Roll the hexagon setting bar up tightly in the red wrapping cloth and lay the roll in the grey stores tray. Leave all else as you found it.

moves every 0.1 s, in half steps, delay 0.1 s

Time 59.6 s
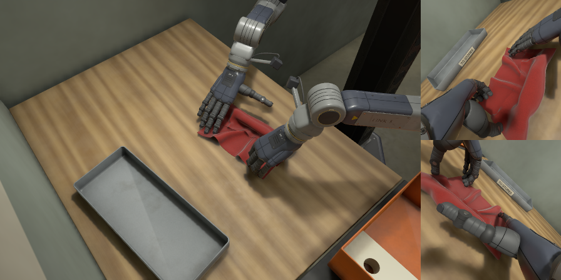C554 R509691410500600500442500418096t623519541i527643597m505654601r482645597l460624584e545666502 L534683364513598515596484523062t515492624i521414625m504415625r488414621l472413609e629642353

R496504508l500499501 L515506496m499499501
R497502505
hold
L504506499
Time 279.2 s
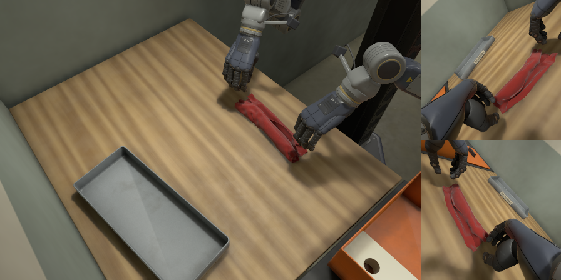C554 R520673422500600500455500411022t515528624i521566625m504565625r487566622l472568609e557671499 L557670372501600500594499533022t515472624i521435625m504434625r487434622l473432609e650651360

L501496502
hold
hold
Rt500490500i500508500m500502500r500493500l500493500
Rt500474500i500509500r500492500l501488498
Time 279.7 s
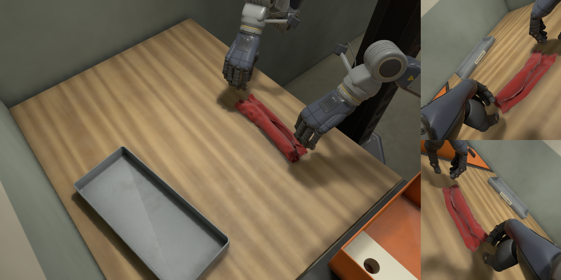C554 R520672422500600500455500411022t515528624i521566625m504565625r487566622l472568609e556671498 L557669372501600500594499533022t515472624i521435625m504434625r487434622l473432609e649651359

Rt500473500i500509500l501488498
Ri500506500l503489497
Rt500490499l504490496
Rt500495500l504490495
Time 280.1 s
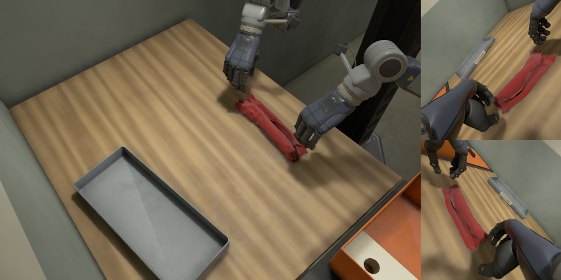C554 R520672422500600500455500411054t515502625i521576625m504567625r487558622l474555607e556671498 L557669372501600500594499533022t515472624i521435625m504434625r487434622l473432609e649651359

Rl504491495
Rl504491494
Rl503494495
Rl502496496
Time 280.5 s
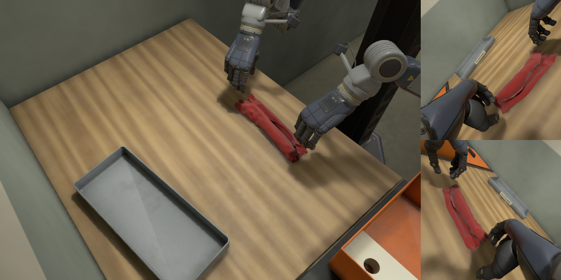C554 R520672422500600500455500411060t515497624i521577625m504567625r487558622l479542601e556671498 L557669372501600500594499533022t515472624i521435625m504434625r487434622l473432609e649651359

Rl501498497
Rl501498497
Rl501498497 Lt500510500i500492500m500498500r500507500l500507500
Rl501498497 Lt500525500r500508500l501512498
Rl500499497 Lt500526500i500491500r500507500l501512498
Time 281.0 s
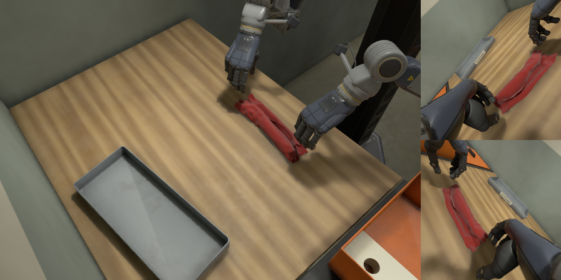C554 R520672422500600500455500411060t515497624i521577625m504567625r487558622l481537595e556671498 L557669372501600500594499533025t515474624i521433625m504434625r487435622l473433609e649651359

Rl500499497 Lt500519500i500493500l503511497
Rl500499497 Lt500511500l504510496
Rl501499497 Lt500505500l504510495
Rl501499497 Ll504509495
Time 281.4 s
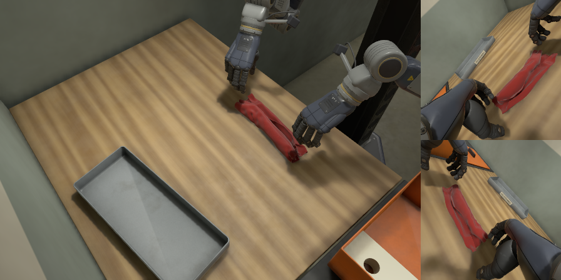C554 R520672422500600500455500411060t515497624i521577625m504567625r487558622l481536591e556671498 L557669372501600500594499533057t515500625i521423625m504432625r487442622l475449606e649651359

Rl500499497 Ll504509494
Rl500500497 Ll503506495
Rl500500497 Ll501504496
Ll500503497
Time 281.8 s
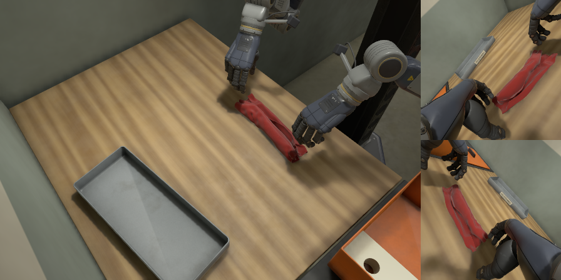C554 R520672422500600500455500411060t515497624i521577625m504567625r487558622l482535587e556671498 L557669372501600500594499533060t515502625i521422625m504432625r487442622l480460599e649651359

Ll500502497
Ll500502497
L500498503l500501497
R506500495499500498500 L497500505500504500500l500501497
R513500487500498497500 L493502508502508499500l501501497
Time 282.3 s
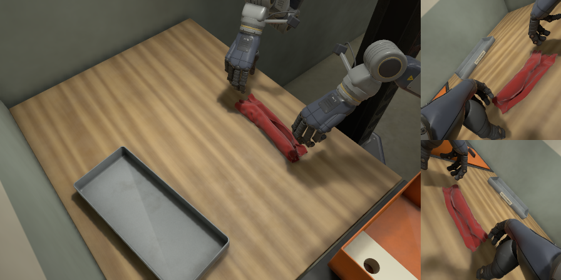C554 R520672422500600500455500411060t515497625i521577625m504567625r487558622l482535585e556671498 L557669372501600500595499533060t515502625i521422625m504432625r487442622l480463593e649651359

R516500482 L490504513502512499500l501501496
R518500478502500499500 L487506516502514499500l501501496
R521500475502500496500 L483508521503518498500l501501496
R521502475502498496500 L482508522503520498500l501501496
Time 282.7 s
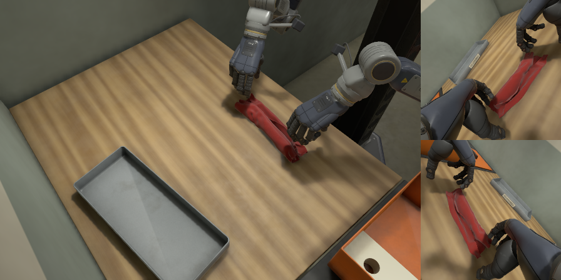C554 R524672417502600501455502411060t515497625i521577625m504567625r487558622l482535585e554670496 L554670375502600501597497523060t515502625i521422625m504432625r487442622l481465588e647650358

R520502477502498496500 L482508522503520498500
R520500477 L482506519503520498500
R520502480500498497500 L485506517503516498500
R518502481 L488504514502512499500
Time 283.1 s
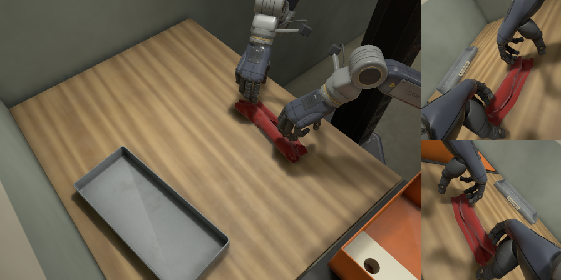C554 R528673412504600503457505410060t515497625i521577625m504567625r487558622l482535585e551669493 L550672379505600503600495508060t515502625i521422625m504432625r487442622l482466585e643649357

R515500483502500499500 L491502512502510499500
R510500490502500499500 L495502509502508499500
R505500496
R503498500 L500500503
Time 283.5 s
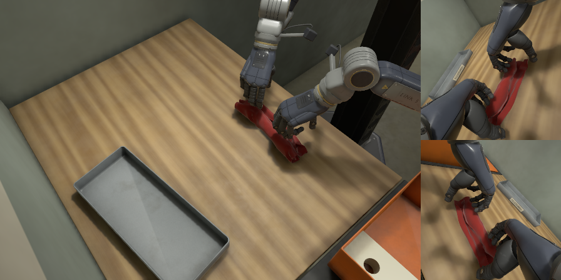C554 R531673408506600504457506410060t515497625i521577625m504567625r487558622l482535585e549668491 L548673381507600504600493501060t515502625i521422625m504432625r487442622l482466585e640648356

hold
hold
R506504501497500502500 L502504509497500502500
R513510500497500505500 L502510516495500507500
R515514503 L507516515e513510507
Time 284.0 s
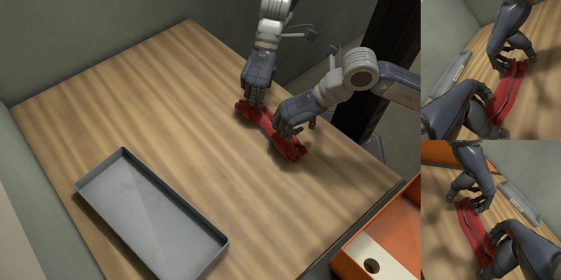C554 R531674408505600503457505410060t515497625i521577625m504567625r487558622l482535585e550669491 L548674382506600503600494501060t515502625i521422625m504432625r487442622l482466585e640649357

R513516507 L511518511
R512518509498500501500 L512518509
R512518509 L512518509
R512520509 L513518507
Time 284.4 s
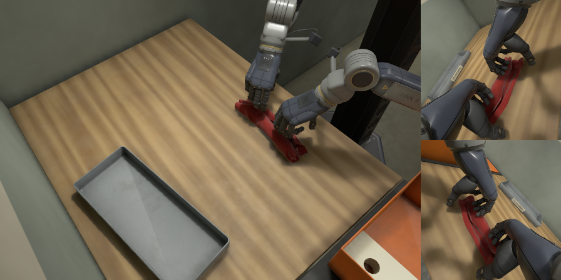C554 R534677409503600502457503410060t515497625i521577625m504567625r487558622l482535585e555671493 L550678384504600502600496501060t515502625i521422625m504432625r487442622l482466585e644651359

R511520507 L512518509
R511518507 L508518507
R508514507 L508514507
R508510507 L511510507
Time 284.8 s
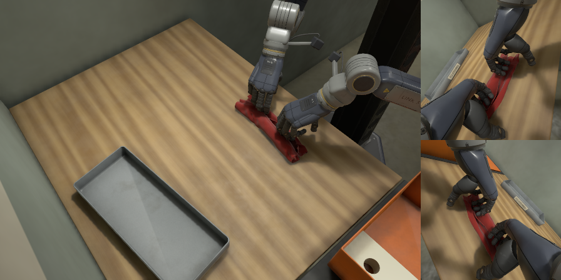C554 R536682410503600502457503410060t515497625i521577625m504567625r487558622l482535585e561673496 L552682386504600502600496501060t515502625i521422625m504432625r487442622l482466585e647654361

R512506509 L511504507
R513502510 L513502510
R513500510 L514502512
R511500507
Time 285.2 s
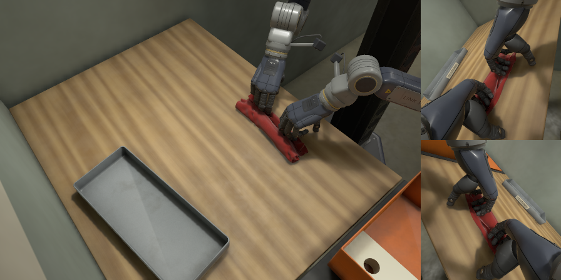C554 R538683412503600502457503410060t515497625i521577625m504567625r487558622l482535585e565674497 L554684387504600502600496501060t515502625i521422625m504432625r487442622l482466585e649655363

L504498502
hold
hold
R497494500 L502500503
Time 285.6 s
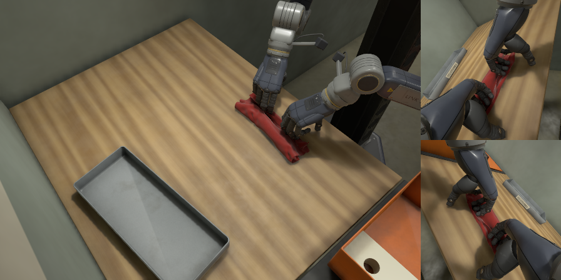C554 R540683413503600502457503410060t515497625i521577625m504567625r487558622l482535585e566674498 L555684388504600502600496501060t515502625i521422625m504432625r487442622l482466585e650656364

R492490499 L505502503
R488494494e471494495 L505502503
R485498491e473494495 L505500503
R488504494 L507500505
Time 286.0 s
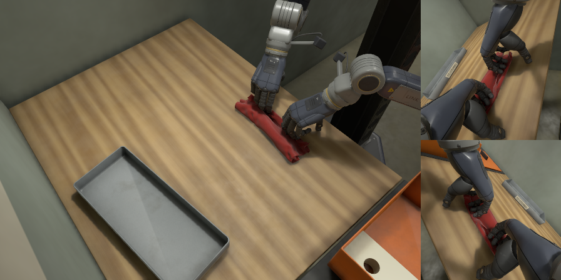C554 R538682412503600502457503410060t515497625i521577625m504567625r487558622l482535585e563673497 L556684388504600501600496501060t515502625i521422625m504432625r487442622l482466585e651656364

R495510497 L507502505
R498510501 L507502505
R502506503 L508500507
R509504508 L509500508i500501500
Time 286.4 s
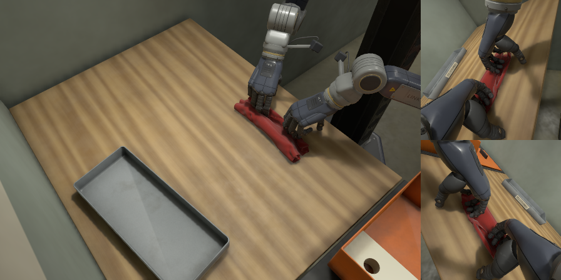C554 R536684411503600502457503410059t515497625i521577625m504566625r487558622l482535585e562673497 L557684389503600501600497501060t515502625i521421625m504432625r487442622l482466585e652656365

R514502512 L509502508
R518500514 L512500509
R521500514 L513500507
R524500514 L515502509
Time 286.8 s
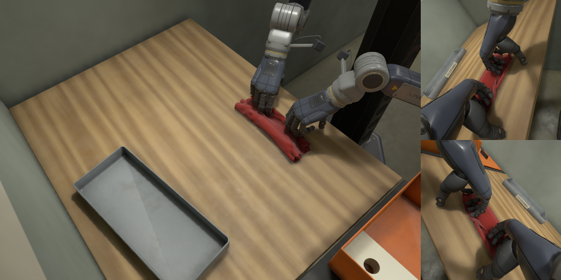C554 R539685412503600502457503410060t515497625i521578625m504567625r487558622l482535585e566674498 L559684390503600502600497501060t515502625i521421625m504432625r487442622l482466585e653657366

R525500516 L513500510
R525500516 L516500510
R521500514 L515502509
R513500510 L508502507
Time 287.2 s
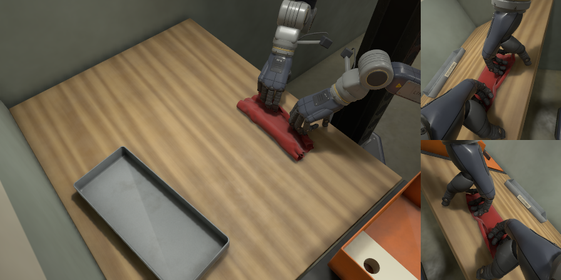C554 R544684415503600502457503410060t515497625i521578625m504567625r487558622l482535585e573675500 L562684392503600502600497501060t515502625i521421625m504432625r487442622l482466585e656657367

L504500505
hold
hold
hold
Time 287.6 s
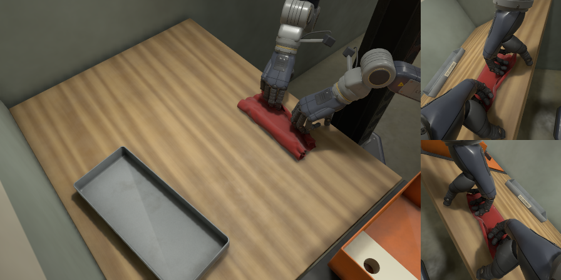C554 R545685417503600502457503410060t515497625i521578625m504567625r487558622l482535585e575675501 L563684392503600502600497501060t515502625i521421625m504432625r487442622l482466585e657658367

hold
R500494503t500504500i500495500m500496500r500499500l492521523 L500494500t500497500i500505500m500504501r500501500l492479523
R498488501l490524524 L500488500l490475524
R499486498i500495500m500496500 L498484501t500497500i500505500m500505500l491478518
R499484498t500505500i500496500m500496500 L497480500t500497500i500505500m500506500
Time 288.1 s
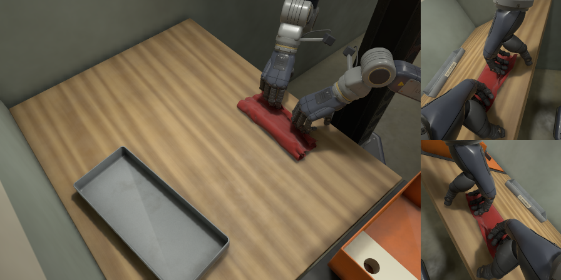C554 R545683417503600502457503410054t515500625i521574625m504565625r488557622l476550605e573675500 L563683392504600502600496501055t515500625i521425625m504435626r487443622l476450605e656657367

R498482501t500506500i500496500m500496500 L498482497t500496500i500505500m500506500
R497484502i500496500m500496500 L498482494t500496500i500505500m500506500
R494484502500502500500t500508500i500496500m500496500 L498484491498496501500t500495500i500505500
R491484502500504500500t500509500i500496500m500496500 L497484487498494501500t500493500i500505500
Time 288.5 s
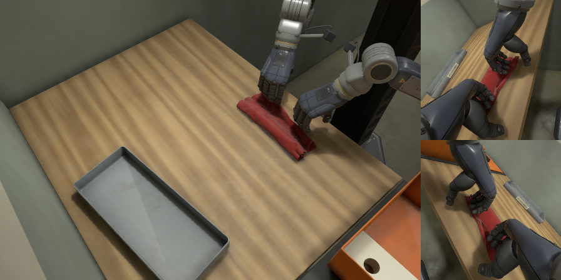C554 R544680416503600502457503410043t515506625i521569625m504560625r488557622l472559609e569675499 L562679391504600501600496501045t515496625i521431625m504442626r487443622l472441609e654656365

R488484504498506501500t500510500i500496500 L498484481498492501500t500493500i500505500
R484484505498510501500t500510500i500496500 L498486478498490501500t500490500i500505500
R482486506500510503500t500510500i500496500 L498488478498490501500t500489500i500505500
R482486506500510503500t500509500i500496500 L497490477500492503500t500489500i500505500e501492492
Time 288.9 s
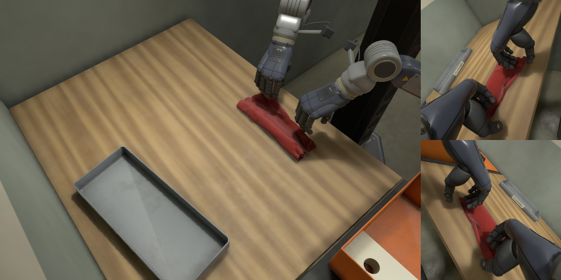C554 R541677417502600501452502412028t515517625i521564625m504556625r488557622l472559609e565674498 L561676387503600501600497507033t515488625i521437626m504444626r487443622l472441609e653655364

R482486506498510501500t500509500i500495500 L497488477500492503500t500490500i500506500e503490490
R481486505498510501500t500508499i500495500 L497488477498490501500t500491500
R484488505500508503500t500508500i500496500 L500490480498492501500t500491500
R487490506500506503500t500507500 L499490483498494501500t500492500
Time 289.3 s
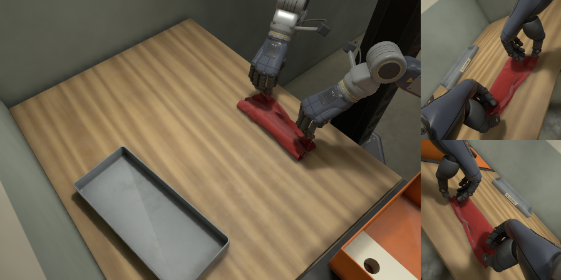C554 R537674418501600500446501416015t515528625i521559625m504556625r488557622l472559609e563673497 L560673382501600500599499514017t515475625i521443626m504444626r487443622l472441609e653654362

R491492505500506500500t500505500 L499492486498494501500t500492500
R492494503500504500500t500502500 L499494493t500493500
Rt500506498i500496499m500499500 L500496497500498500500t500494498i500502499m500501499
Rt500503500i500499500m500500501 Lt500497500i501500500m500500499
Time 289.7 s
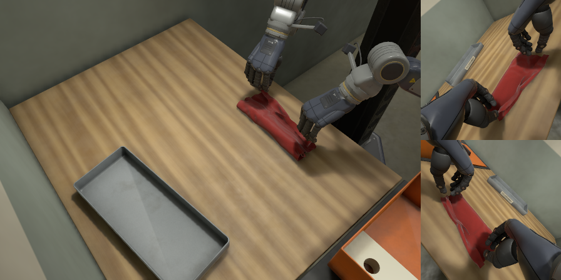C554 R534672418500600500442500418007t515534624i521557625m504556625r488557622l472559609e561673496 L560672378501600500598499518007t515466625i521444626m504444626r487443622l472441609e653653362

Rt500505499i500498500m500499500 Lt500499500i500499500m501500500
Rt501508498i499496499m500498499 Lm500499500
R501502502t500499501i500501501m500501500 L500502503m500500501
R503518498502500499500i500502500 L495518507500500497500
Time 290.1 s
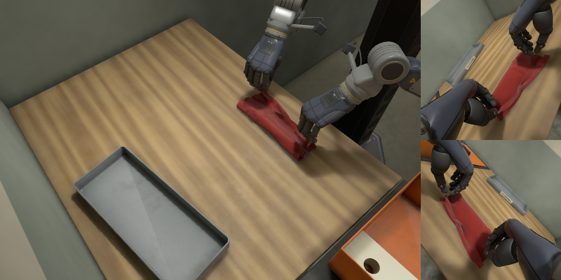C554 R534672418500600500442500418000t516540623i521554625m504555625r488557622l472559609e561673496 L560672378501600500598499518004t515463625i521444625m504444625r487443622l472441609e653653362

R506536495502500496500t499496501 L487536510503500495500
R508542494502500496500 L486542511503500495500
R506542495 L487540510502500496500
R505534496 L493534508
